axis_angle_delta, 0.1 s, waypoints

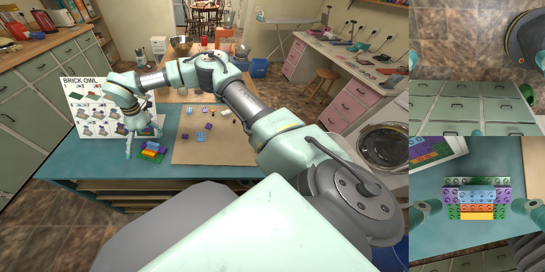R 540 -22 971, 0 0 -100, -98 -19 0, 128, tips 0 -54 146, 46 26 147, -95 55 130. L 359 429 1095, 0 0 -100, 0 -100 0, 142, tips 0 82 147, 71 -41 147, -71 -41 147. Base. Head -32 50. Camera 91 -38 1432, 54 -34 -77, -53 -85 0

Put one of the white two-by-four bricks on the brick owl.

right position: -2.1 -3.4 0.0; rotation: 0.06 0.52 -0.85 0.7; gripper: 12.7; thumb: 0.0 0.3 -0.1; index: 0.1 0.0 0.0; middle: 0.0 0.0 0.0
left position: 0.0 0.0 0.0; rotation: 0.69 -0.73 -0.04 0.1
base: 0.0 0.0 0.0
head: 0.8 -0.2
